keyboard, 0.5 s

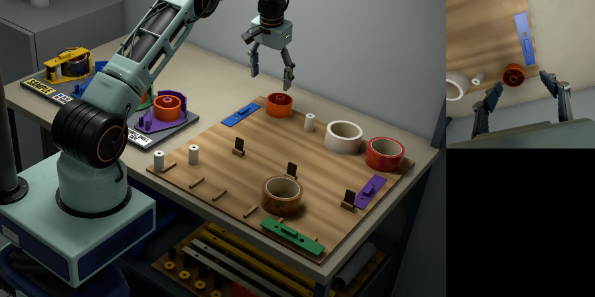R 189 833 1569, 10 98 15, -79 -1 61, 97. Base. Camera 954, 4 57 82, 100 -7 0

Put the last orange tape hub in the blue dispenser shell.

> d27 f18 x2
